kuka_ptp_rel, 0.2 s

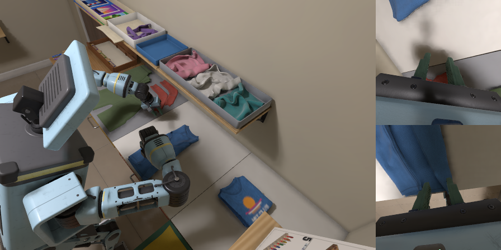R joints 109 30 -97 111 83 -81 -102, 429 -92 857, -3 3 -100, 5 -100 -3, 34. L joints 113 31 -105 77 83 -53 -80, 657 173 847, 34 -17 -93, -70 61 -37, 34. Torso joints 415. Base. Camera 164 -658 1831, 44 49 -75, 77 -64 3

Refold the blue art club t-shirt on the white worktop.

R: PTP_REL {A1 -0.73, A2 1.63, A3 -0.23, A4 2.65, A5 0.01, A6 -0.10, A7 2.17}
